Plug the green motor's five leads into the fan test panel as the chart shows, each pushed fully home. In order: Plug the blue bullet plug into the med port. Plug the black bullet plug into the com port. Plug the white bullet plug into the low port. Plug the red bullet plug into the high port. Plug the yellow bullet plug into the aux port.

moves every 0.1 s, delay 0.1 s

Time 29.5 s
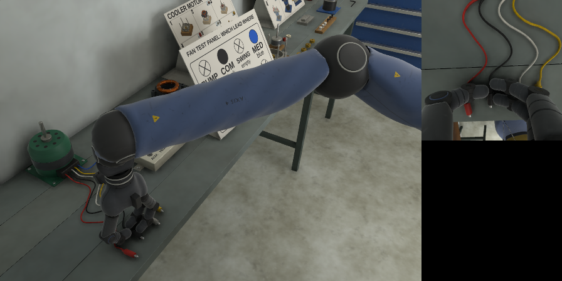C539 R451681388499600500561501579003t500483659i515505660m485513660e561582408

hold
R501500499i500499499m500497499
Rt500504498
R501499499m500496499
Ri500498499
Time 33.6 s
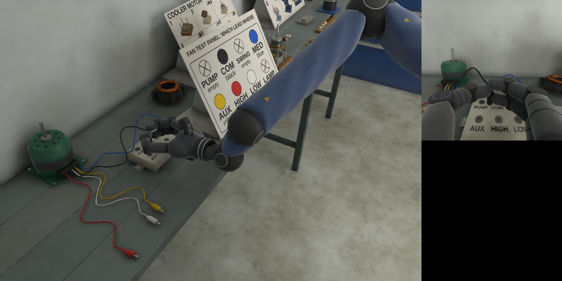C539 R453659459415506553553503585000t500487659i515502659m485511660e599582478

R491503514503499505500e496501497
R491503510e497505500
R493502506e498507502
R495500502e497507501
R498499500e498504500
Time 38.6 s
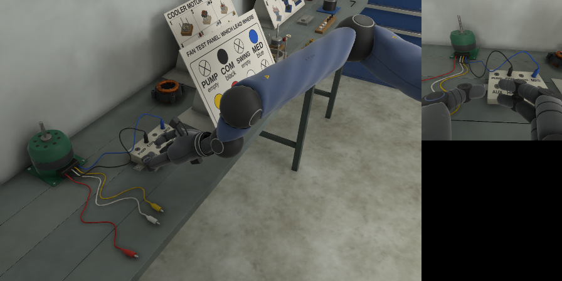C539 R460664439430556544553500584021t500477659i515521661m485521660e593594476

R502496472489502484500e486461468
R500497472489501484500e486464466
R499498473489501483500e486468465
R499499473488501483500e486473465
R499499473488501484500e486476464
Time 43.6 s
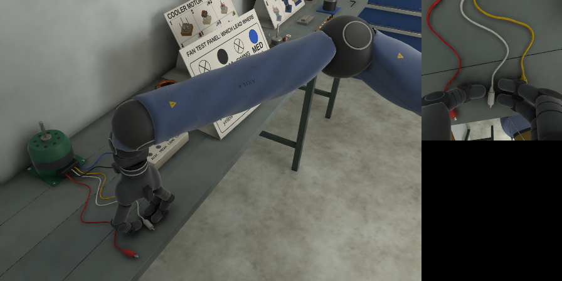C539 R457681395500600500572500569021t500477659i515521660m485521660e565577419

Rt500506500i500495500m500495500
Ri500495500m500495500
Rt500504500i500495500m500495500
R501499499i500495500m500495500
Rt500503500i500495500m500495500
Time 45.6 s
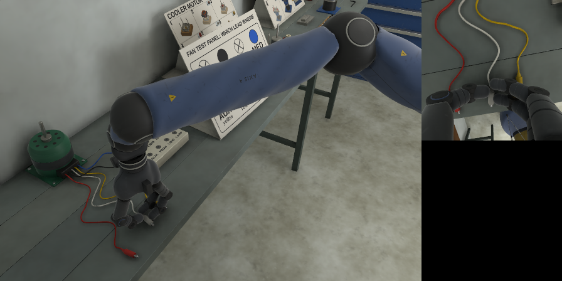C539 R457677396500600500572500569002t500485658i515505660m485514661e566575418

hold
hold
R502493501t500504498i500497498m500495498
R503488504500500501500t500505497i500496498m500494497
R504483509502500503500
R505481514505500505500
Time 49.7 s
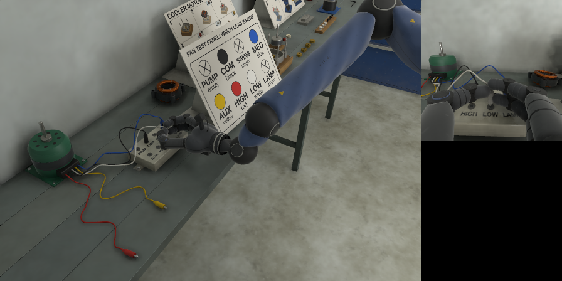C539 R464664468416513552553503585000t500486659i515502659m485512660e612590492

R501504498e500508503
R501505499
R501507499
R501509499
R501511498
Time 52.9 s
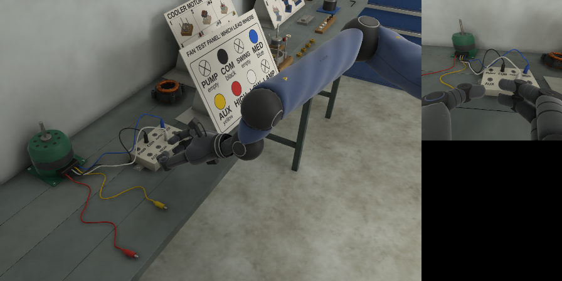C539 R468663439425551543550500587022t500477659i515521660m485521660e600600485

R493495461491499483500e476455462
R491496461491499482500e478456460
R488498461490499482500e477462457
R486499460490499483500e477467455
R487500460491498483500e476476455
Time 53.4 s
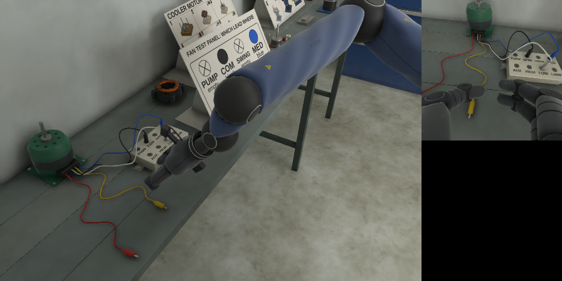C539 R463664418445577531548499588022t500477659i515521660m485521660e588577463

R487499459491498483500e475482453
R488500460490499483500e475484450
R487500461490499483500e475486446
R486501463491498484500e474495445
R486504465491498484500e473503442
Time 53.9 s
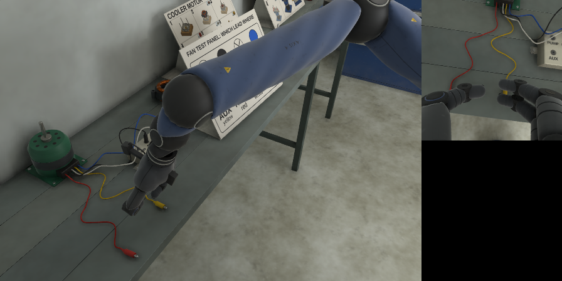C539 R457666397472595516545499589022t500477659i515521660m485521660e575568435

R487505467491499484500e470512439
R488505469491499485500e470518438
R489508471492499487500e470524435
R490508474495499490500e478523439
R492507478497499494500e484518449
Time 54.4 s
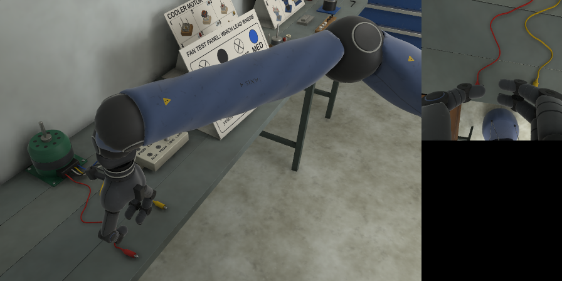C539 R451670380497600501544500590022t500477659i515521660m485521660e562575402

R494506483e490513466
R497507487e492513480
R498505492e495511489
R499504496e496508492
hold
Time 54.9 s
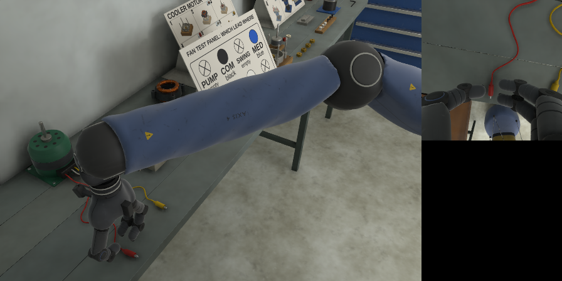C539 R448673374500600500543500590022t500477659i515521660m485521660e560578393

hold
R502498499
hold
R501501499
R502507499
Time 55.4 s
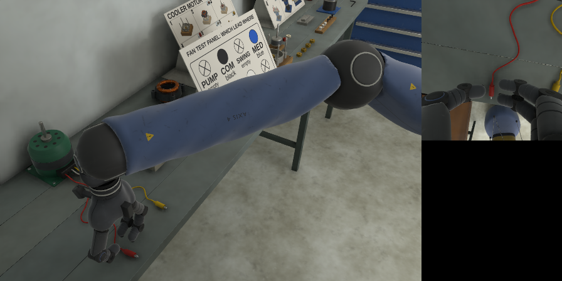C539 R448674374499600500543500590022t500477659i515521660m485521660e560578393

R502512499
R502513500
R502512499
R502510498
R502507498
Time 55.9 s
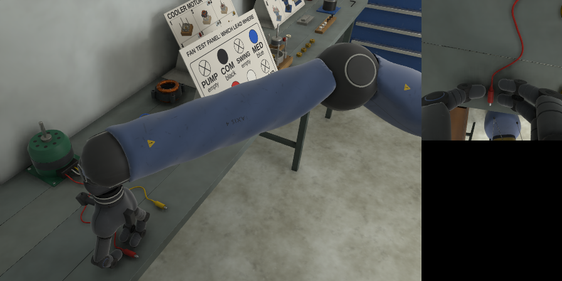C539 R449681374499600500543500590022t500477659i515521660m485521660e559581396

hold
hold
Rt500506500i500495500m500495500
hold
Ri500495500m500495500
R501500499t500503500i500495500m500495500
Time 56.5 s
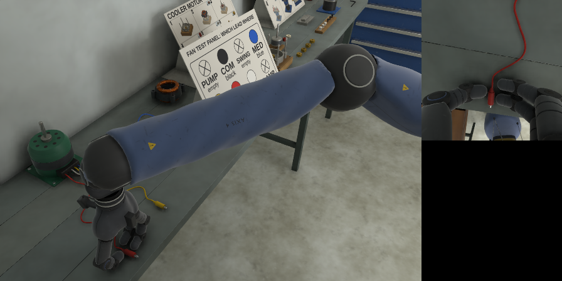C539 R449681374499600500543500590013t500482659i515518660m485517660e559581396

Rt500503500i500495500m500495500
Rt500503500i500495500m500495500
R501500500t500501500i500495500m500498500
Rt500498500i500495500m500501500
Ri500495500
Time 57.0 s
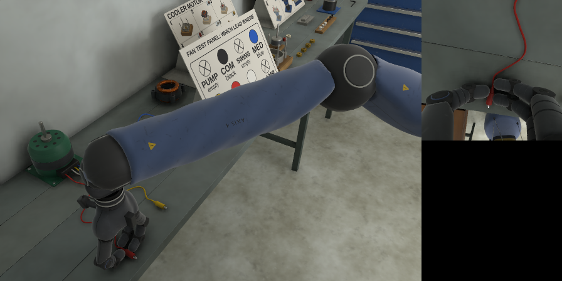C539 R449681374499600500543500590005t500484659i515511660m485513660e559581396

Ri500495500m500501500
Ri500495500
Ri500495500
R501499499t500503499i500499499m500498499
R501497498t500507497i500498497m500496498
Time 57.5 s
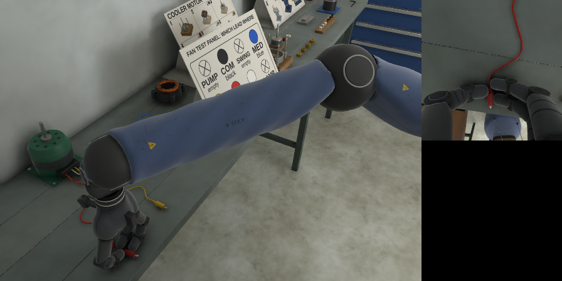C539 R449681375499600500543500590005t500482659i515505660m485514660e559581396

R502494498t500509496i500496497m500494497
R502490498t500505497i500497498m500495498
R502489499t500502499i500499500m500497499
R501491499t500502499i500499500
R501495499m500497499
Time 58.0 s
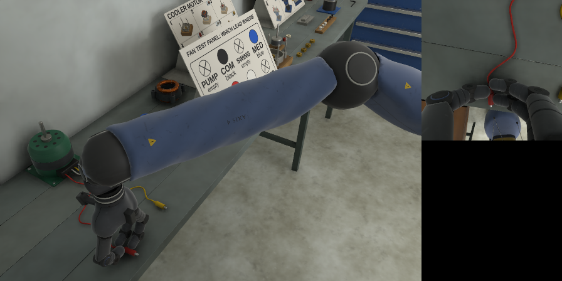C539 R449678374499600500543500590001t500485658i515505659m485513660e560579396

R501497499t500503499
hold
hold
Ri500498499
R501498500t500504498i500497499m500496499
R501493502t500505497i500497498m500495498
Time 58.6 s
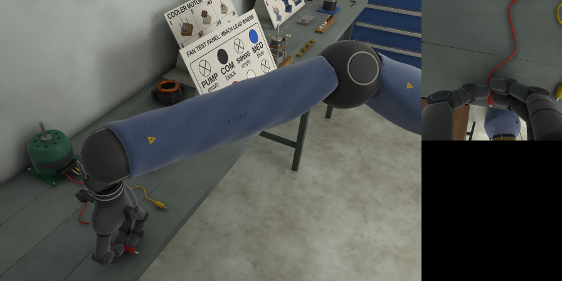C539 R449677375499600500543500590001t500486658i515505659m485513660e560579395

R502488506
R504483512502501503500i500497498m500495498
R507480517504501506500
R510479522507502511500
R511481524509502514500
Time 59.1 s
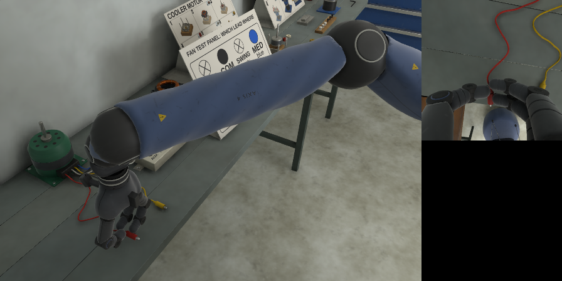C539 R450669383490599506545499589000t500486658i515504659m485512660e566569407

R511483526509502516500t500506497i500496499m500494498
R511486526509502516500i500497499m500495498
R512487528510503516500
R513488530510503516500
R514489533510503516500i500497498
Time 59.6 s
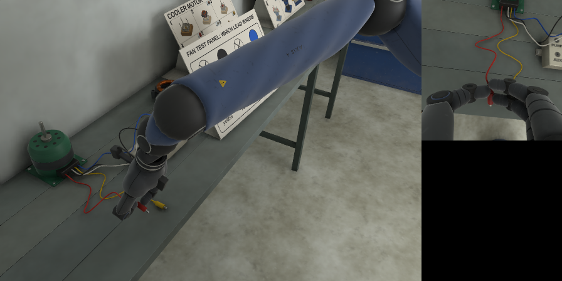C539 R455662399462589524549497587000t500486659i515504659m485512660e580556429

R514491534510502516500e521493533
R512494535510502516500e516505537
R510495535510503516500e513508533
R510496535510503516500t500507496m500494497e511511530
R509496534510503516500t500508496i500496498m500493497e509516530
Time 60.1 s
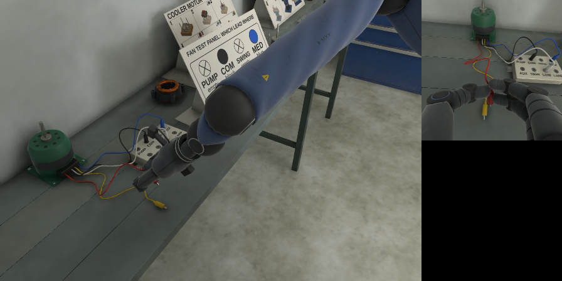C539 R460658419439569540554498584000t500486659i515503659m485512660e590556447

R509498535510503517500t500509495i500495497m500492496e508515526
R509500534511503516500t500510494i500494496m500491495e505514521
R508500534511503516500t500511493i500493496m500490495e502524524
R505502533511503516500t500512493i500492496m500489495e499526521
R503504532511503517500e496529518
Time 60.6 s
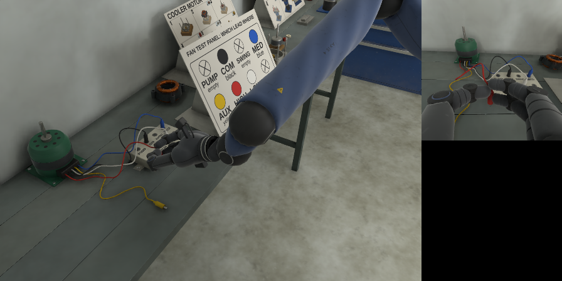C539 R464657439425540553558501581000t500487659i515503659m485512660e593565460

R502503529511503517500e494534518
R500505526510503516500e491537515
R497506523509502514500e491537513
R495506521508502511500e495532513
R494506519505502507500e498521509
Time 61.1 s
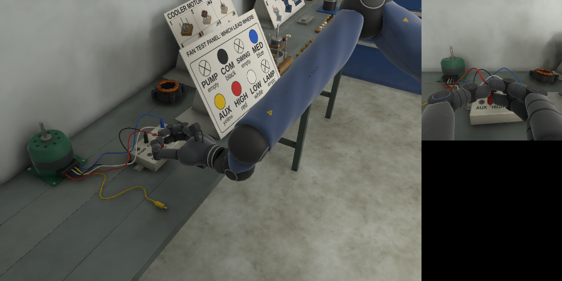C539 R462659453421511560561504579000t500487659i515502659m485512660e591581469

R494505514e501510506
R495503510501500501500t500510494i500494497m500490496e503505506
R496502506t500507496i500496498m500493497e503504506
R497501502t500506496i500497498e502503504
Rm500494497
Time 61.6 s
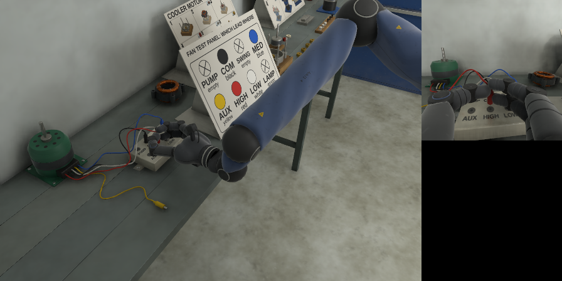C539 R459662459421507561561504579000t500486659i515502660m485511661e592586472

hold
hold
R501498499
R501499499
R501501499501500498500e500503501
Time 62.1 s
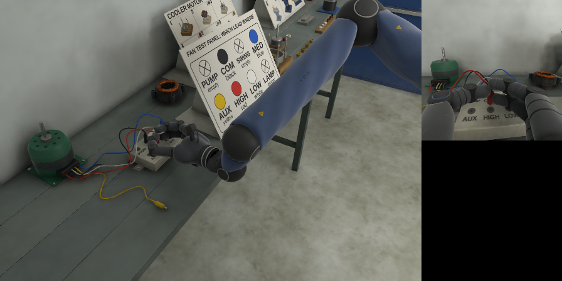C539 R459662459421507561561504579000t500486659i515503660m485511661e592585473

R501503499502500496500e501505503
R501503499e502507505
R501503499e502507505
R501504499e500507503
R501504498
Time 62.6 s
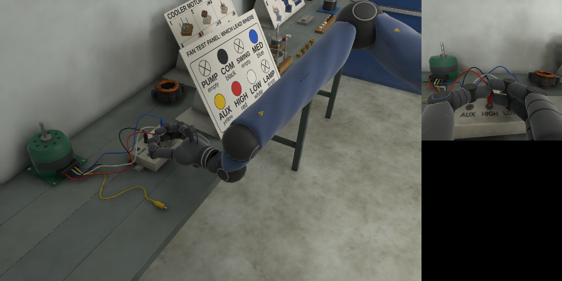C539 R459664459421509561561501579000t500486659i515503660m485511660e593589475

R501505498t500508495i500496497m500493497
R501507499t500509495i500495497m500492497
R501509499t500510494i500494496m500491496
R501510499t500511493i500493496m500490495
R501508499t500512493
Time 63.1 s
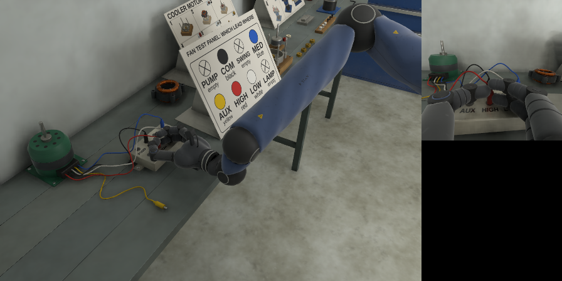C539 R459666459421509561561501579000t500486659i515502660m485511660e592591475

R501506499t500513492i500492495m500489494
R501502499
R501499499
hold
R501499499
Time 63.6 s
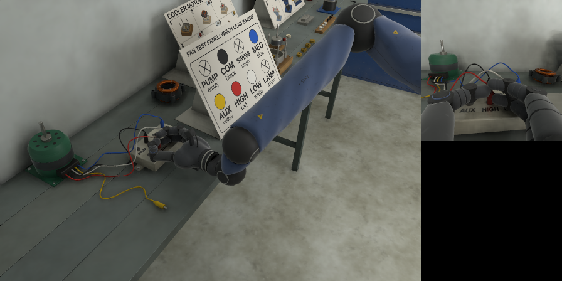C539 R459666459421509561561501579000t500486660i515502659m485511660e593590475

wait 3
Rt500512492i500493495m500490495
Rt500506495i500501498m500496497
Rt500497499i500512500m500505499
Rt500491501i500518501m500510500
Rt500490501i500518501m500510500
Rt500492500i500510501m500507501
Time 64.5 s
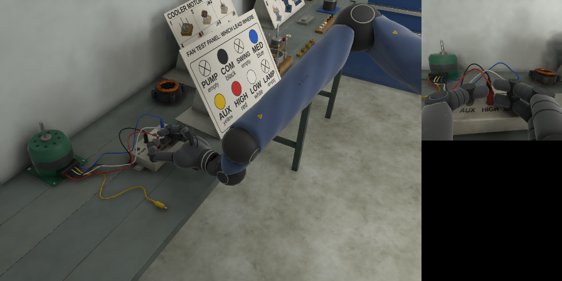C539 R459667459421509561561501579016t500479660i515517660m485519660e593590475

Rt500498499
hold
R502497497
R506496493
R510495489
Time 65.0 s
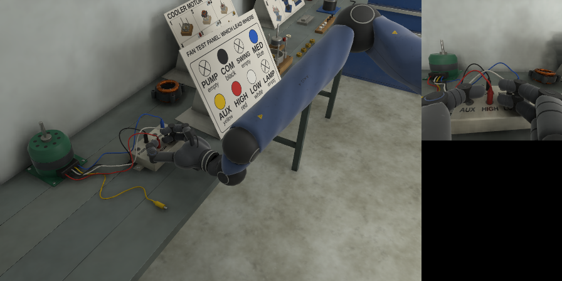C539 R461666458421509561561501579021t500477659i515521660m485521660e593591476

R513495484499500498500
R512495481497500496500m500499500
R509494481495500492500
R507494481492500489500
R505493481490499487500
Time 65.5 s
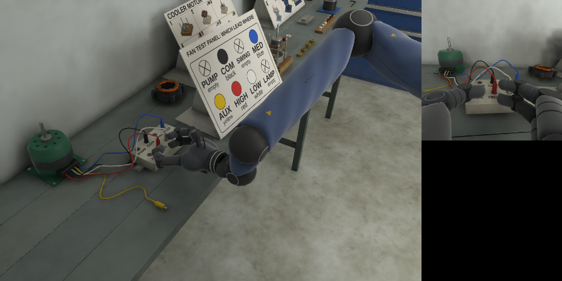C539 R466664450422522559560500580021t500477659i515521660m485521660e593594477

R504494481489499485500e503487498
R503494481489499484500e501478492
R502493480489499484500e500471487
R501494481489499485500e500471486
R500495481489499485500e499473485
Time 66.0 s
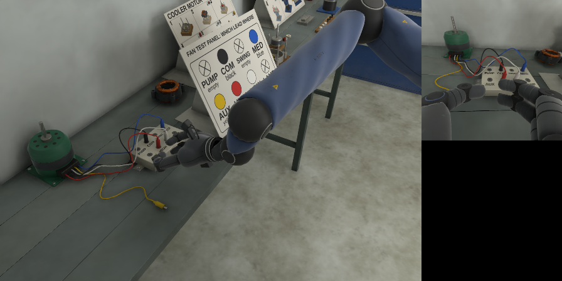C539 R467663440432553550559499581021t500477659i515521660m485521660e594581472

R500496481489499484500e498476484
R499496481488499484500e496481484
R498497481488499484500e493491486
R498499482489499484500e490498487
R497501481489499485500e488496482
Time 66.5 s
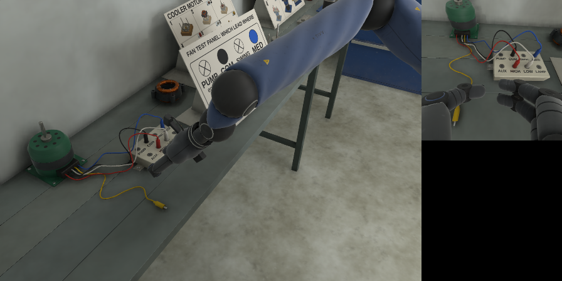C539 R467664430451579536557498582021t500477659i515521660m485521660e592571463

R495501481489499485500e487492477
R495501482489499485500e485491474
R495501485489499485500e483495473
R495502485489499485500e480503473
R495505485489499485500e477506469
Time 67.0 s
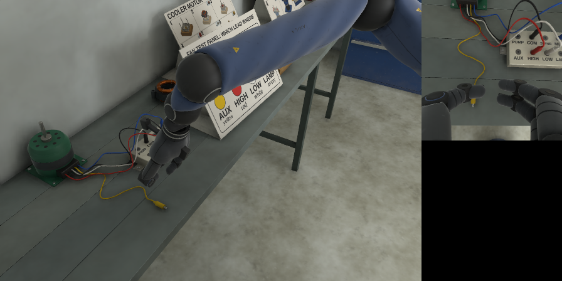C539 R465666420475595518555499584021t500477659i515521660m485521660e584567449

R495506486489499485500e475507465
R496506487490499486500e474511464
R496507488492499489500e476511465
R496508490494500492500e480509469
R498507491497500495500
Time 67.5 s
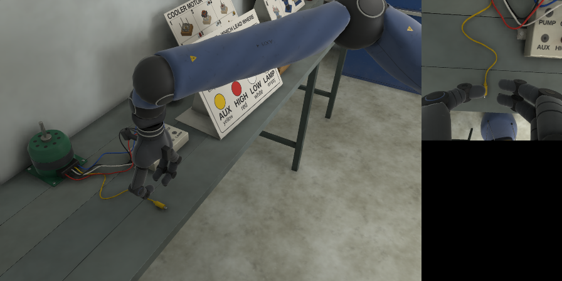C539 R462670414498600501554500584021t500477659i515521660m485521660e573570432

R499508492
R500507494
R500504496
hold
hold
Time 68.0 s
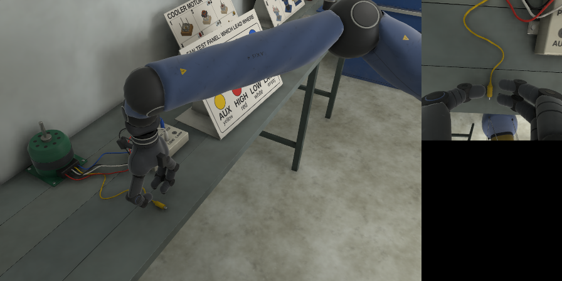C539 R462674411500600500553500585021t500477659i515521660m485521660e571572430

R501499499
hold
hold
R502504498
R502510497
R501514497
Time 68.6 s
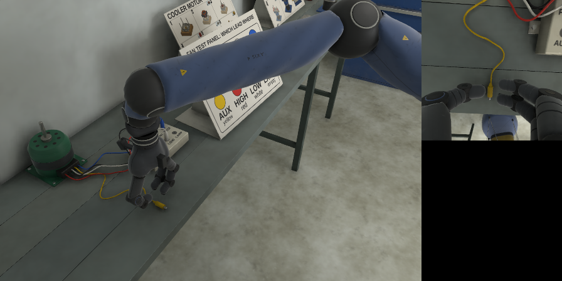C539 R462675411500600500554500584021t500477659i515521660m485521660e571573431

R501513497
R501510498
R501506500
R501503500
R501500499
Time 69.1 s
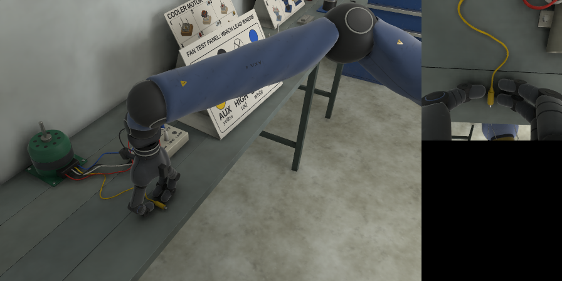C539 R462681411499600500553500584021t500477659i515521660m485520660e570576432

Rm500501500
Rt500504500i500496500m500496500
Rt500505500i500495500m500495500
Ri500495500
Rt500504500i500495500m500495500
Ri500495500m500495500
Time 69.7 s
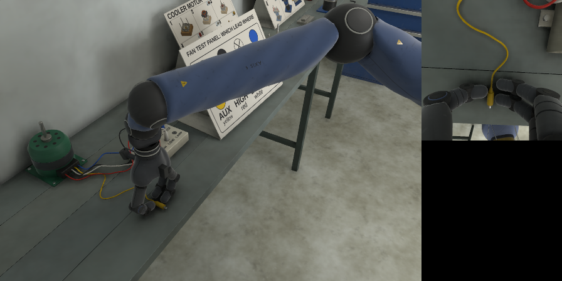C539 R462681411499600500553500584012t500482658i515516660m485516660e570576432

Rt500503500i500495500m500495500
Rt500499500i500495500m500499500
Ri500495500m500501500
Ri500495500
R501500498i500495500
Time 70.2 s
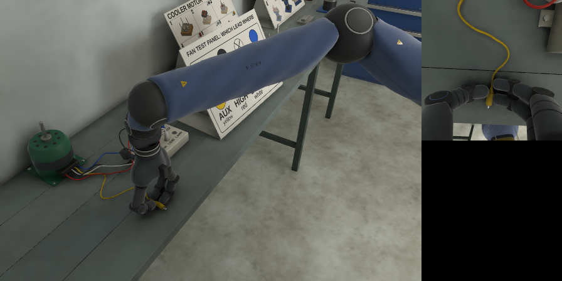C539 R462681411499600500554500584006t500483658i515510660m485513660e570576432

Ri500495500
Ri500495500
Rt500503499i500499499m500498499
R500497499t500506498i500498498m500496498
R500493499t500509496i500497497m500494497
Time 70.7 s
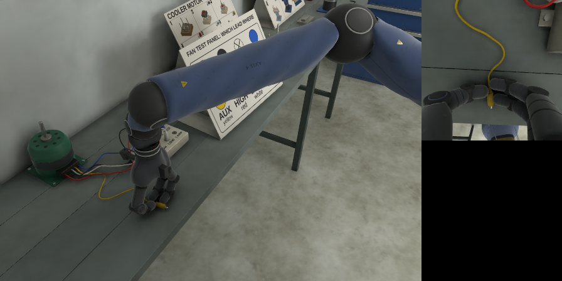C539 R462682410499600500554500584004t500483658i515505660m485513660e570576432

R501490499t500507497i500497498m500495498
R502488499t500503499i500498499m500496499
R502490499i500499500
R501494499
hold
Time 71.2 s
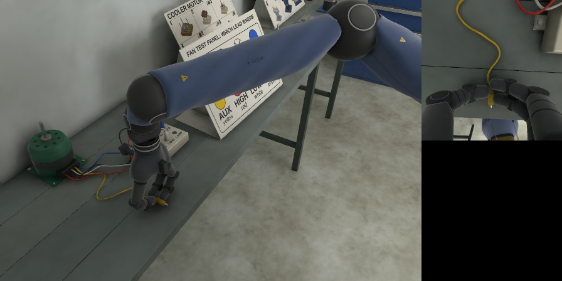C539 R462677411499600500554500584001t500485658i515505659m485513660e571574431

Ri500498499
hold
hold
R500493500t500505498i500497499m500495498
R500487501
R501482503501500503500i500497498
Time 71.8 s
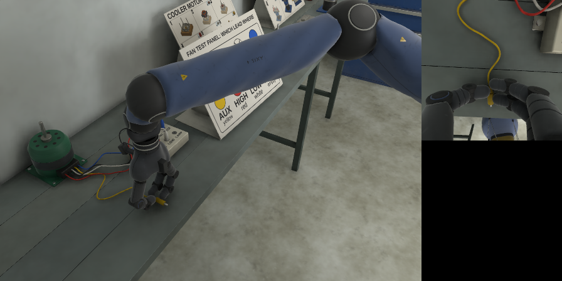C539 R462676411499600500553500584000t500486658i515504659m485512660e571572430

R502481506504501506500t500505497i500497498m500495498
R503480509507501510500
R503481509509501513500
R504482509510501515500t500506497i500496498m500494497
R504485509511501515500i500497499m500495498
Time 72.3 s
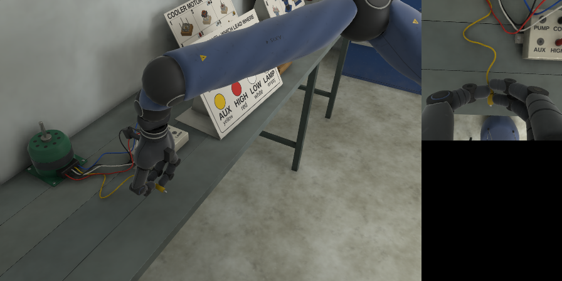C539 R462666416483598511555500584000t500486658i515504659m485512660e582563441

R504487510511502516500m500494498
R503488510511502516500t500505497
R503490512511501515500t500506496i500496498m500493497
R503491513511501515500t500508495i500495497m500492496e511500515
R503492514511501516500t500507496i500496498m500493497e509508520
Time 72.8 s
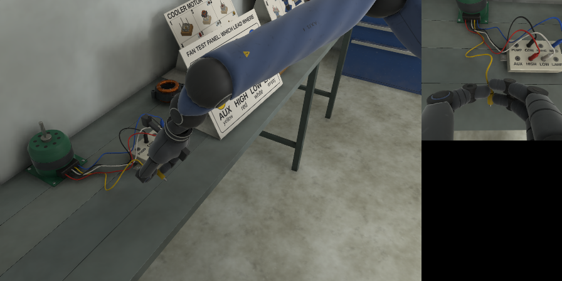C539 R463660423457585530557500582000t500486659i515503659m485512660e591557450

R502494514511501516500t500508496i500495498
R501496515511502515500t500509495i500494497m500492496
R501496514511502515500t500510494i500493496m500491495
R501498514511501516500t500512493i500492495m500489495e498516513
R500499515511501516500e496523516
